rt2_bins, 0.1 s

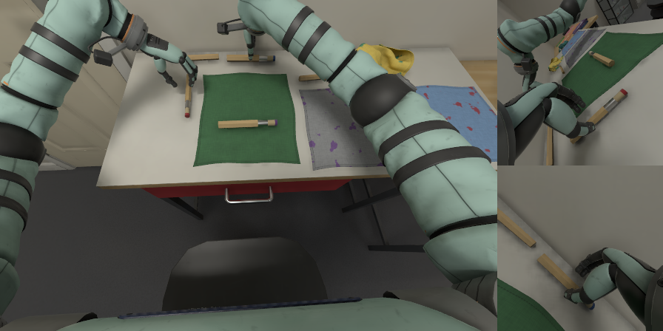R 719 -44 891, 9 -1 -100, 100 -4 9, 36, tips 13 15 105, 18 63 105, 4 64 106. L 589 141 896, 0 -7 -100, -5 100 -7, 30, tips 13 -18 104, 18 -60 105, 3 -60 105. Base. Head -3 52. Camera 192 -4 1242, 41 -4 -91, -6 -100 1

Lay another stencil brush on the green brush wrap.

0 129 127 126 128 128 128 141 128 128 128 128 128 128 128 128 128 128 128 128 128 128 128 160 128 128 128 128 128 128 128 128 128 128 128 128 128 128
